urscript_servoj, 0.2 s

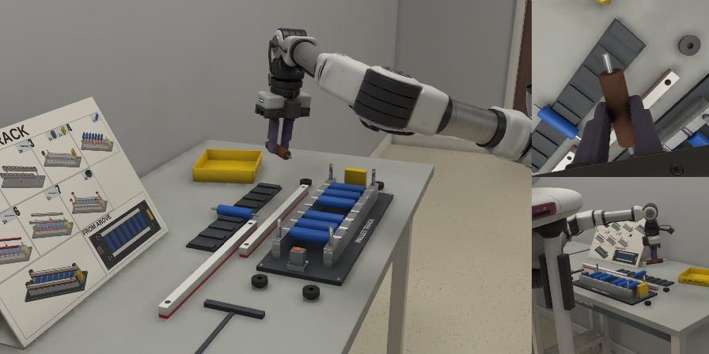R joints -19 108 85 92 78 92 -12, 728 -264 941, 11 -1 -99, -88 -46 -9, 20. Torso joints 530. Base. Camera 812 1077 1354, -4 -94 -34, -100 4 -1
servoj([-0.3236, 1.8825, 1.4801, 1.5981, 1.3616, 1.6040, -0.2048])
rq_move(208)
set_torso([0.530])
set_base([0.000, 0.000, 0.0000])

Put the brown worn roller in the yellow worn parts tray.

servoj([-0.1447, 1.8664, 1.5303, 1.3964, 1.4245, 1.5900, -0.0143])
rq_move(255)
set_base([0.000, 0.000, -0.0003])
